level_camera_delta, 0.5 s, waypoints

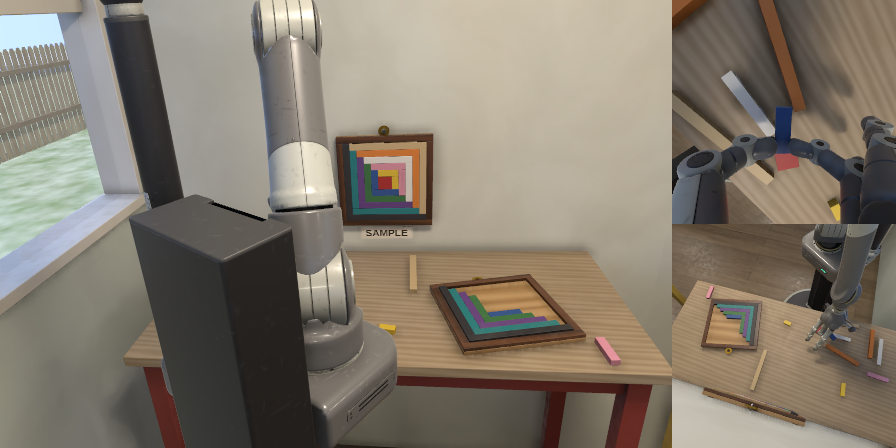R -131 661 1039, -4 99 16, 73 -8 68, 12, tips 0 -20 158, 30 106 171, 0 15 160, -30 106 171. Base. Camera 1573, -3 40 92, 100 6 0

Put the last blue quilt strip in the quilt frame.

R615500508500430500488t500502499i500501500m500497498r500500500 B500500500
